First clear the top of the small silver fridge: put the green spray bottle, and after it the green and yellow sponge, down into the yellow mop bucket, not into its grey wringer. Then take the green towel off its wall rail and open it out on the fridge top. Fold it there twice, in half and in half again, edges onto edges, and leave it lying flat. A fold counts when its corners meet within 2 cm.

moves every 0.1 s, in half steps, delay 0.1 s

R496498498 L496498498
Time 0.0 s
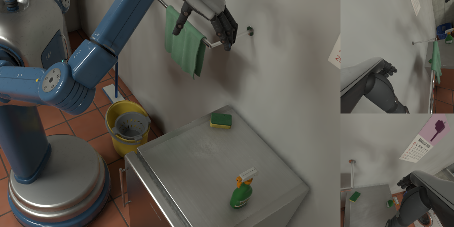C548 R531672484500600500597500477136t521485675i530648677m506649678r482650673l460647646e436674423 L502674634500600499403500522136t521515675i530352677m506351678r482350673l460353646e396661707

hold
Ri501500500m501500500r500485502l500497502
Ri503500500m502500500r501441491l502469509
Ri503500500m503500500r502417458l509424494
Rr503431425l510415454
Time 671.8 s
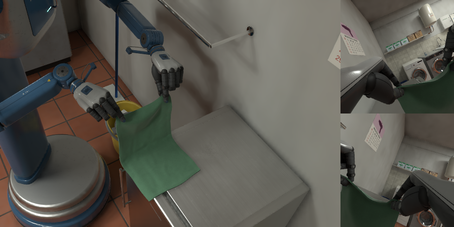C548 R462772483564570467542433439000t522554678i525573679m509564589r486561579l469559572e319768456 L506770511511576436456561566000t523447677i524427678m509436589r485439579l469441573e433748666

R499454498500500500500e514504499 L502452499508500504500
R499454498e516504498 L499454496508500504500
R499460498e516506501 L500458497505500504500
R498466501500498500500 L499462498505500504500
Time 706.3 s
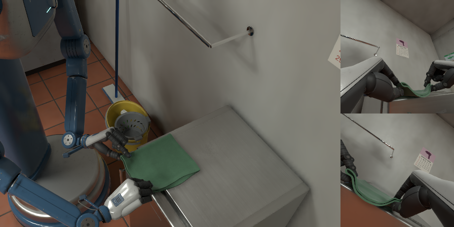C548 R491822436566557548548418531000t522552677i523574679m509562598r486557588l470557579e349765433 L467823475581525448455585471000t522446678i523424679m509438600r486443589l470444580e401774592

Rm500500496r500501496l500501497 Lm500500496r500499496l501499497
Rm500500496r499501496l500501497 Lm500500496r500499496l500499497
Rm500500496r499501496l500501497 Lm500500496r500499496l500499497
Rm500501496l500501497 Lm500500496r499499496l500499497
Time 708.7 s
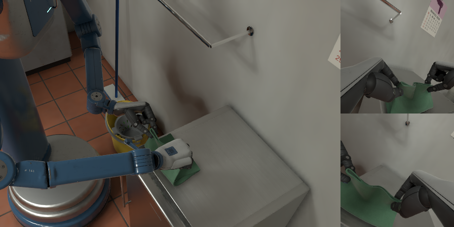C548 R521804455520596520581473552000t522551677i524573678m509564589r485561579l469559572e381732397 L495806494559545432419527448000t521446678i523425679m509436589r486439579l469441572e411772626

R531518522487500517500 L525522521488500518500
R527524520487500517500 L524526520490500517500
R524524520488500514500 L523526518492500516500
R523524518489500513500 L520526518492500513500
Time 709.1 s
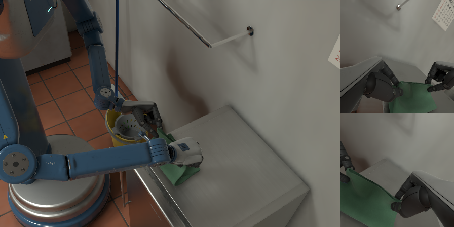C548 R527810458507599512583488554000t522551677i524573678m509564589r485561579l469559572e394732403 L500811497552546428416512446000t520446678i523425679m509436589r486439579l469441572e412771630

R520522518490500510500 L516524515494500512500
R516520515493500507500 L512522513496500508500
R514518512494500505500 L511518512497500507500
R510518510495500504500 L510518510497500507500
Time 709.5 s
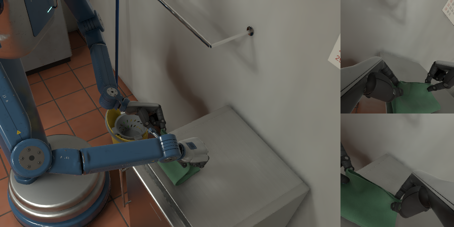C548 R531815461500600507584497554000t522551677i524573678m509564589r485561579l469559572e403732409 L504816500549546426416503446000t520446678i523425679m509436589r486439579l469441572e413770632

R510516510495500504500 L509514509496500505500
R506508505 L505508506
L501502504
R498498504
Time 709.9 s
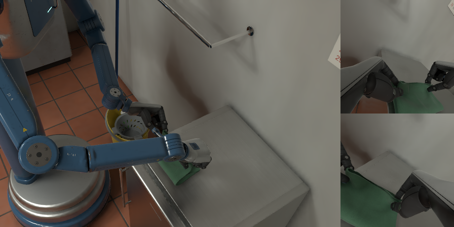C548 R533818462497600505584500554000t522551677i524573678m509564589r485561579l469559572e407733412 L506819501548546425416500446000t520446678i523425679m509436589r486439579l469441572e413770632

hold
hold
L500498503
Le512496499
hold
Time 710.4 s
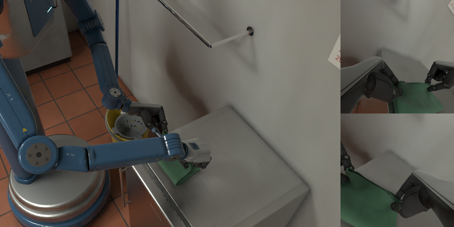C548 R533818462497600504584500554000t522551677i524573678m509564589r485561579l469559572e407733413 L505819501548547426416500446000t520446678i523425679m509436589r486439579l469441572e413770632

hold
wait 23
R501498502 L498498504
R504498499 L497498507
R506498498 L497500510
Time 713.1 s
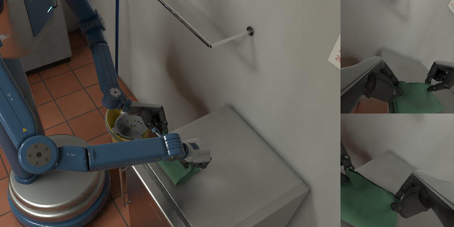C548 R533818462497600504584500554000t522551677i524573678m509564589r485561579l469559572e407733413 L505819501548547426416500446000t520446678i523425679m509436589r486439579l469441572e414770633

R504500499 L497500510
hold
R500498503
hold
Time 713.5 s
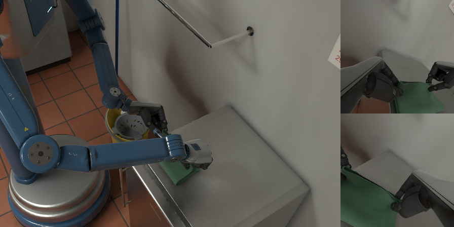C548 R534819462497600505584500554000t522551677i524573678m509564589r485561579l469559572e408733414 L505820502548547426416500446000t520446678i523425679m509436589r486439579l469441572e414770634

hold
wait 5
Rt502523491i504479491m500499502r500500501l501499502 Lt503475491i504521492m500501502r500501501l500500502
Rt500501497i499508500m500499508r501496504l501499504 Lt502500497i500495500m500499505r500504504l501502505
Rt498479500i495527501m500498512r501495509l501499507 Lt501519499i498474500m500502512r500505509l501503510
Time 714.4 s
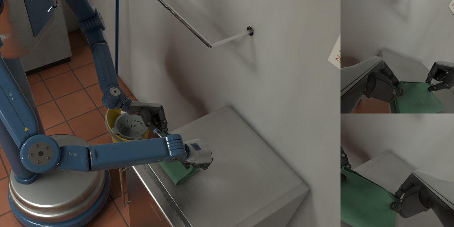C548 R534819462497600504584500554000t525551677i531572679m509563590r486561580l469559573e408733414 L505820502548547426416500446000t521447678i524424679m509436590r486440580l469441573e414770634

Rt496473500i491533500m499501510r500498507l501497510 Lt501524499i498472500m500499510r500502508l501502506
Rt499476501i495525499m499500508r500500505 Lt500527500i499478499m500501505r500500505
Rt500491500i498512499m500500503r500500503 Lt499513500i499489499m499500503r500500503l501500502
Ri499504499m500500502r500500503l500500502 Lr500500503
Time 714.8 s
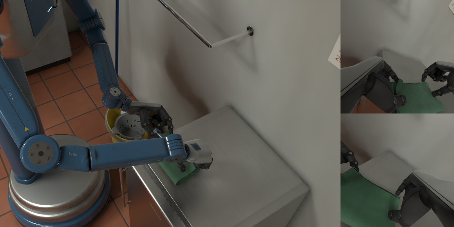C548 R534819462497600504584500554037t521526677i522605678m508563603r486557589l470556583e408733414 L505820502548547426416500446035t522473677i522397678m509437601r486443589l469444581e414770634

Ri500501500m500500502r500500503 Lm500501504r500500503l500500502
Rr500500503 Lr500500503l500500502
Rm500499501 Lr500500502
hold
hold
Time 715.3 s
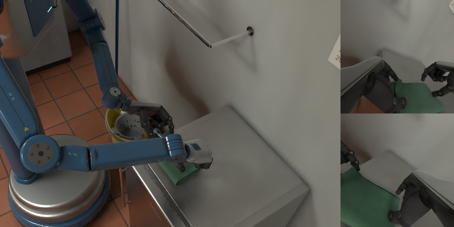C548 R534819462497600504584500554038t522525677i522608678m509562606r486557593l469556585e408733414 L505820502548547426416500446038t521475677i521393678m509438605r486443594l469444584e414770634

R500496503 L500496503
R500494503
L501496504
R500494503 L501496504
L502494503
R501494504
